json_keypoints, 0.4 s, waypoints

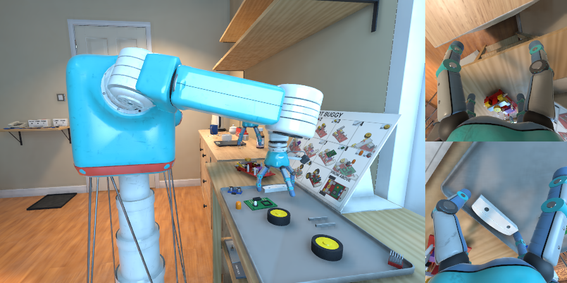R 463 -134 827, 0 0 -100, -100 4 0, 107, tips 0 -60 123, 97 0 108, 0 60 123, -96 0 108. L 551 258 913, 0 0 -100, 96 27 0, 126, tips 0 73 123, 72 0 123, 0 -73 123, -72 0 123. Base. Camera 63 -761 1111, 27 95 -17, 96 -27 -1
{"right": {"points": [462.9, -134.1, 947.3, 526.0, -137.1, 827.2, 399.5, -131.4, 827.4], "thumb": [0.0, -60.4, 123.2], "index": [96.7, 0.0, 107.9], "middle": [0.0, 59.7, 123.3], "ring": [-96.4, 0.0, 107.9]}, "left": {"points": [551.5, 258.3, 1033.1, 621.4, 277.9, 912.8, 480.9, 238.0, 913.3], "thumb": [0.0, 73.1, 123.4], "index": [72.2, 0.0, 123.1], "middle": [0.0, -72.7, 123.4], "ring": [-72.5, 0.0, 123.4]}, "base": [0.0, 0.0, 0.000]}

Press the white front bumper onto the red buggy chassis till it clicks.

{"right": {"points": [461.9, -133.8, 946.9, 519.6, -137.1, 826.8, 403.8, -131.0, 826.9], "thumb": [0.0, -53.4, 123.2], "index": [96.6, 0.0, 108.0], "middle": [0.0, 55.7, 123.3], "ring": [-96.5, 0.0, 107.8]}, "left": {"points": [551.1, 258.3, 1033.5, 621.0, 277.9, 913.2, 480.5, 238.1, 913.7], "thumb": [0.0, 73.5, 122.8], "index": [72.4, 0.0, 122.9], "middle": [0.0, -72.8, 123.5], "ring": [-72.8, 0.0, 123.2]}, "base": [0.0, -0.1, 0.001]}
